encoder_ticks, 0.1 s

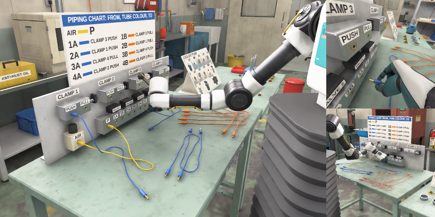R joints 32 11 56 -37 -82 130, 545 -477 59, 43 -26 -87, -53 -85 0, 1, tips 15 35 125, 16 57 126, 6 45 63, -10 43 56, -22 42 51. Torso joints 389. Base. Camera 486 638 528, 0 -92 -38, -100 0 1
2415,2177,2683,1631,1109,3526,1,15,35,125,16,57,126,6,45,63,-10,43,56,-22,42,51,389,0,0,2048

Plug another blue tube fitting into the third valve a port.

2423,2178,2672,1631,1114,3527,0,16,48,120,18,45,122,6,45,63,-10,43,55,-21,42,51,389,0,0,2048
